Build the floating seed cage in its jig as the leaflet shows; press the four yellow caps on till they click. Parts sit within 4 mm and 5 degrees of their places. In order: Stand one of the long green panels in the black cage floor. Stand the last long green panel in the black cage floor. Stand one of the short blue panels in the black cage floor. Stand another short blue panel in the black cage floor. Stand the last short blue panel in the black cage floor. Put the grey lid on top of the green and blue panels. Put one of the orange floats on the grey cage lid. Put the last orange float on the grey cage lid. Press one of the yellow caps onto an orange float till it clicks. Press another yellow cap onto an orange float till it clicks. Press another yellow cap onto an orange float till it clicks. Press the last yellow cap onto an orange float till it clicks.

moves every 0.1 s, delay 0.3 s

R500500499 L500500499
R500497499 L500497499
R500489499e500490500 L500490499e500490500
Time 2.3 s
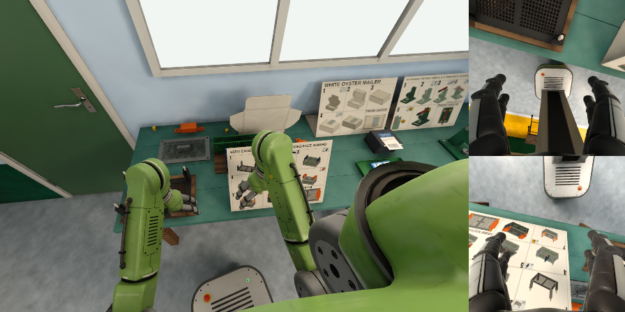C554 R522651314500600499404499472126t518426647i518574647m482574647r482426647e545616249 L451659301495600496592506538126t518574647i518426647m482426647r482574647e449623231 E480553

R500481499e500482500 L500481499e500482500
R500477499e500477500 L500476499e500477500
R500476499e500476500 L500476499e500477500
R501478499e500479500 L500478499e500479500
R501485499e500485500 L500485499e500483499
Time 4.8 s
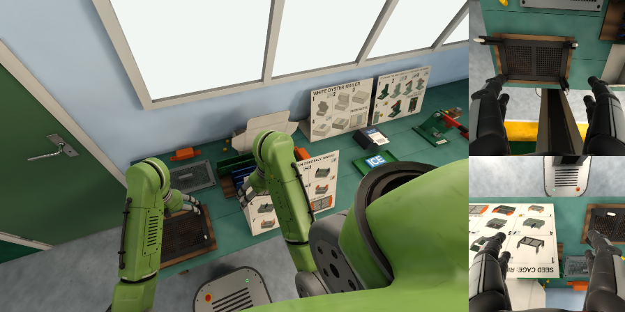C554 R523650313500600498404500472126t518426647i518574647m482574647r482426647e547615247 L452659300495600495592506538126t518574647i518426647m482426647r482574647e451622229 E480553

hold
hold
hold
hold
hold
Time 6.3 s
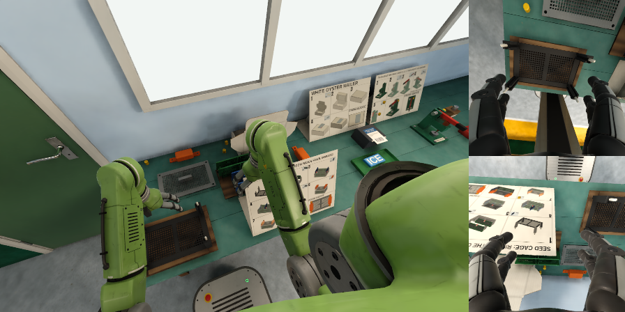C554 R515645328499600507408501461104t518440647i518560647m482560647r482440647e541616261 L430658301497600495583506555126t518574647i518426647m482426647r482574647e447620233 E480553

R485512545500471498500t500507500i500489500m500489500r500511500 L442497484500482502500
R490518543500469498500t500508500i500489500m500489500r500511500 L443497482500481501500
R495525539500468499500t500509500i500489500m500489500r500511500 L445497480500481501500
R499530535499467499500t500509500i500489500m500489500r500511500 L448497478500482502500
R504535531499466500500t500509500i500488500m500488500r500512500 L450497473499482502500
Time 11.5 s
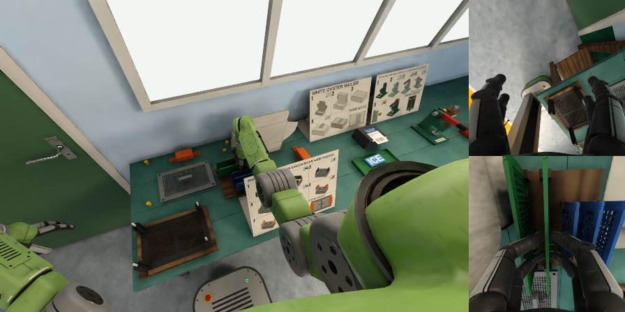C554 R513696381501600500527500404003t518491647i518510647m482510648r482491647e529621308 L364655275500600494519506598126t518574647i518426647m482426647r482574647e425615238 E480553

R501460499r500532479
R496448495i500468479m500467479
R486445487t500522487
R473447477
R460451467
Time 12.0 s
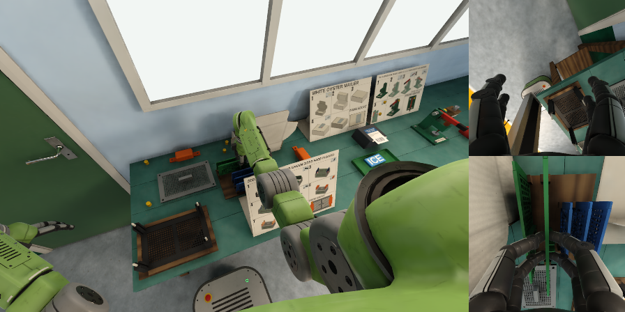C554 R513681380501600500527500404000t518493646i518508646m482508646r482493646e529617305 L364655275500600493519506598126t518574647i518426647m482426647r482574647e425615238 E480553

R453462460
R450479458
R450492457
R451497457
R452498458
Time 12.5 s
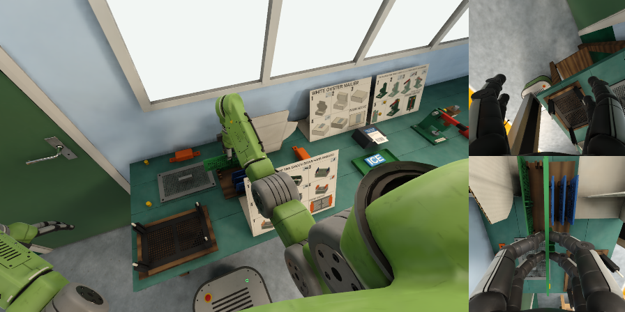C554 R495660366501600501527501404000t518493646i518508646m482508646r482493646e523612295 L364655275500600493519506598126t518574647i518426647m482426647r482574647e425615238 E480553

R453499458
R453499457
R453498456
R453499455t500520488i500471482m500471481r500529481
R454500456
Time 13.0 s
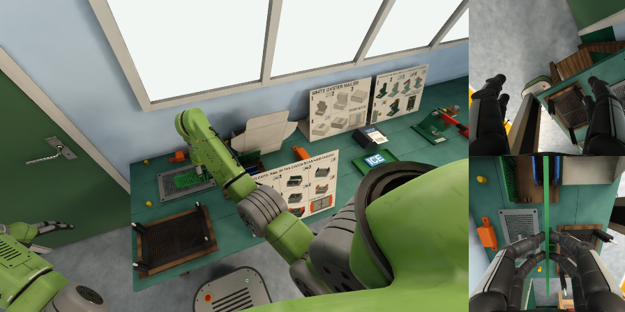C554 R465659341501600500527500404000t518496645i518505644m482505644r482496644e514614287 L364655275500600493519506598126t518574647i518426647m482426647r482574647e425615238 E480553

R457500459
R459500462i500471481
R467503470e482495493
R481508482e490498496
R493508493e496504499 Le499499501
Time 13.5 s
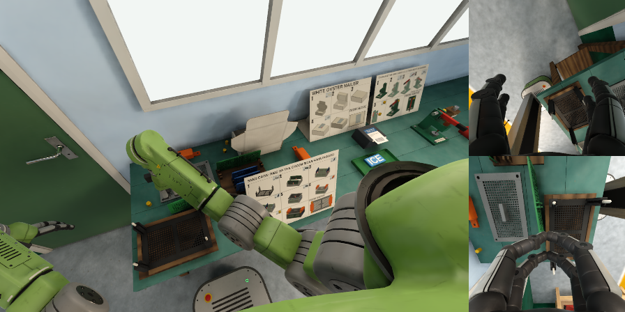C554 R441659319502600500527500404000t518496645i518505645m482505645r482495644e502614281 L364655275500600493519506598126t518574647i518426647m482426647r482574647e425615238 E480553

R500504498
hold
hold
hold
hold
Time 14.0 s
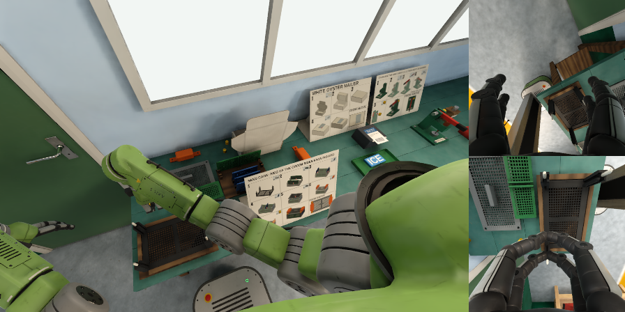C554 R435662314501600500527499404000t518496645i518505645m482505645r482495644e500614280 L364655275500600493519506598126t518574647i518426647m482426647r482574647e425615238 E480553

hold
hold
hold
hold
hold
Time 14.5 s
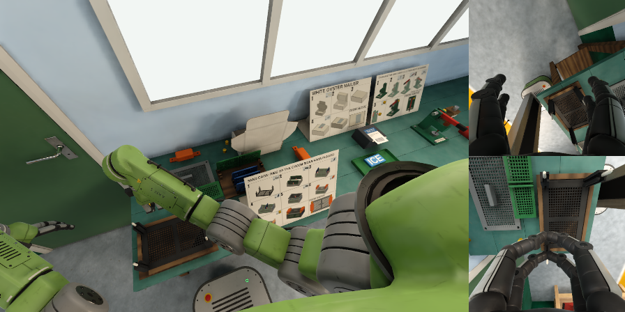C554 R435662314501600500527499404000t518496645i518505645m482505645r482495644e500614280 L364655275500600494519506598126t518574647i518426647m482426647r482574647e425615238 E480553

R506499503 L505499504500501500500t500497500i500503500m500503500r500497500
R512497507t500512493i500480488m500480488r500520488 L511500510500503500500t500492500i500509500m500509500r500491500
R526493517t500497499i500498498m500499498r500501498 L523500523500507501500t500488500i500512500m500512500r500488500
R539490526t500487502i500512502m500512502r500487502 L534500535501511501500t500489500i500511500m500511500r500489500
R548488532t500487502i500514502m500513502r500486502 L541500542502513501500t500492500i500511500m500511500r500489500
R552487533m500512502 L544500544502514501500t500494500i500511500m500511500r500489500
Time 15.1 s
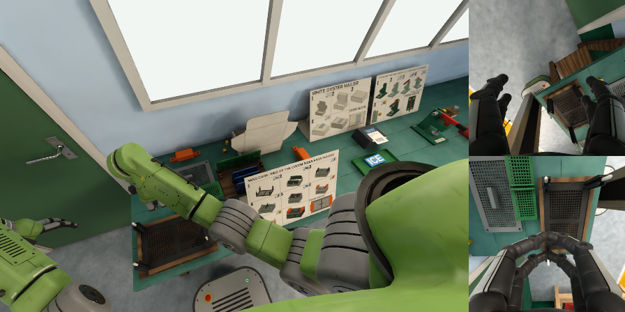C554 R443660320501600500527500404000t518493645i518505644m482506645r482494644e504614281 L371655282499600493526506596112t518564647i518436647m482436647r482564647e428615239 E480553

R552486533 L546500543502514500500t500495500i500511500m500511500r500489500
R551486533 L546499541502514500500t500495500i500511500m500511500r500489500
R550486534 L547498538502514501500t500493500i500511500m500511500r500489500
R550487534 L548498537502514501500t500492500i500511500m500511500r500489500
R551488535 L548499535502515500500t500491500i500512500m500512500r500488500
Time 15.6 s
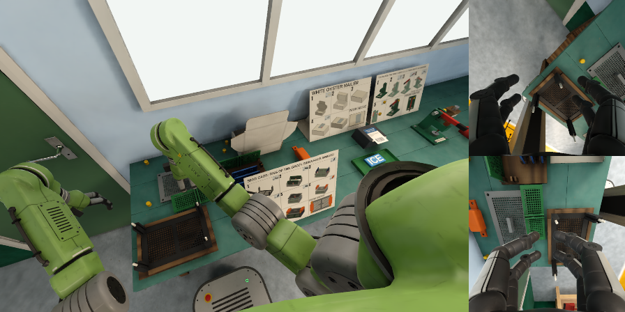C554 R466654336500600500527500404021t518481647i518519646m482519646r482481646e516612283 L391655302497600496548505588089t518555647i518450647m482450647r482550647e434617243 E480553

R551488535 L547501533502515500500t500491500i500512500m500512500r500488500
R548489533 L548509531502514501500t500491500i500512500m500512500r500488500
R543490529 L550519530502514501500t500492500i500511500m500511500r500489500
R531492520 L550532528502514501500t500490500i500505500m500505500r500495500
R517494510 L550541526502514501500t500488500i500504500m500504500r500496500
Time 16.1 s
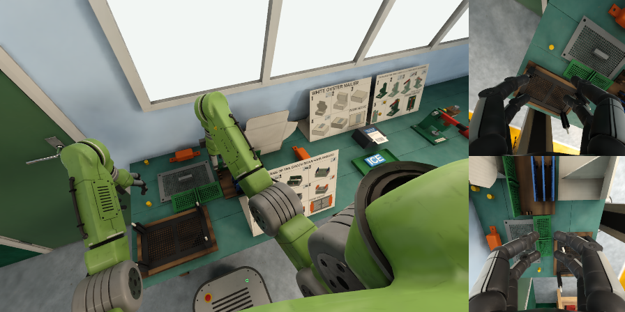C554 R492648354500600499527499404022t518481647i518519646m482519647r482481647e525606289 L416657320494600500569505572059t518542647i518467647m482467647r482533647e440619249 E480553

R507497503 L551544524502514501500t500495500
L551544522502514501500t500494498i500512497m500512497r500488497
R500499499 L551543519503514501500t500497500i500501500m500501500r500499500
L548544516503513501500t500494499i500505499m500505499r500495499
L535544511502509500500t500497501i500495501m500495501r500505501
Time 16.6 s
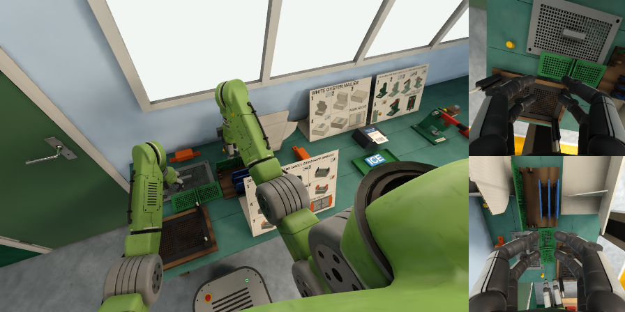C554 R502645360501600500527499404022t518481647i518519646m482519647r482481647e527604292 L446680335491600503587507549036t518529646i518478646m482478646r482522646e448627256 E480553

L520542506502505500500
L507530502502502499500
L501518499
L498507499
hold
